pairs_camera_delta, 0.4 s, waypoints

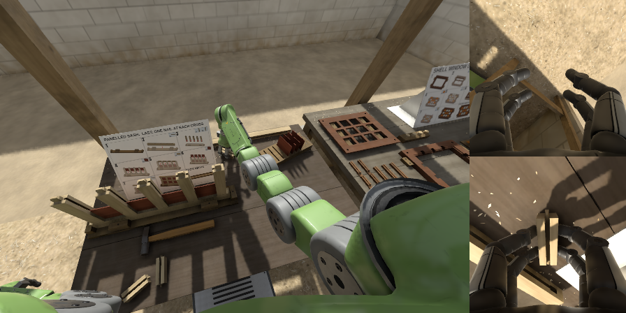R -38 -22 895, 0 60 80, -46 71 -54, 21, tips 19 -18 145, 18 19 146, -18 19 146, -18 -18 146. L -721 509 603, -15 59 79, -85 -49 20, 50, tips 18 33 147, 18 -33 146, -18 -33 146, -18 33 147. Base. Head -14 53. Camera 1463, 0 -61 -80

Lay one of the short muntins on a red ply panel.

R: position x=+4 y=-22 z=-40 rotation rx=+3.4 ry=+0.5 rz=-0.3 grip=-15 thumb thumb_x=+0 thumb_y=+29 thumb_z=-17 index index_x=+0 index_y=-43 index_z=-28 middle middle_x=+0 middle_y=-44 middle_z=-29 ring ring_x=+0 ring_y=+44 ring_z=-28 | L: position x=+0 y=+0 z=+0 thumb thumb_x=+0 thumb_y=+0 thumb_z=+0 index index_x=+0 index_y=+0 index_z=+0 middle middle_x=+0 middle_y=+0 middle_z=+0 ring ring_x=+0 ring_y=+0 ring_z=+0 | base forward=+0 left=+0 turn_left=+0.0
